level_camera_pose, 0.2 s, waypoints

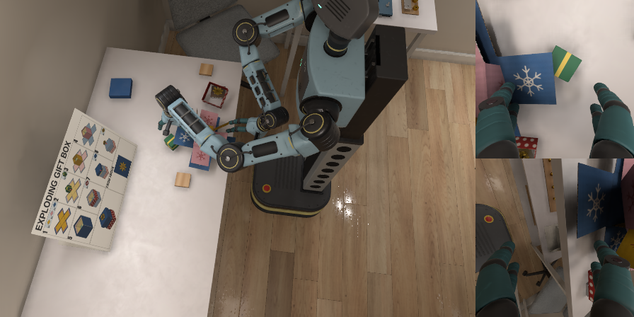R 55 1293 619, -48 87 13, -84 -50 22, 112, tips 19 -66 131, 19 66 131, -19 66 131, -19 -66 131. L -208 1256 624, 0 100 0, -96 0 26, 112, tips 18 66 131, 19 -66 131, -19 -66 131, -19 66 131. Base. Camera 2118, 2 93 37, 100 -2 0
R514823405452587513416450522112t500500500i500500500m500500500r500500500 L448814406500600500404500526112t500500500i500500500m500500500r500500500 B500500500

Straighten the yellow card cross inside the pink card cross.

R512824404452587512416450520112i500501500 L448814405499600500403499524112i500501500m500499499r500499499
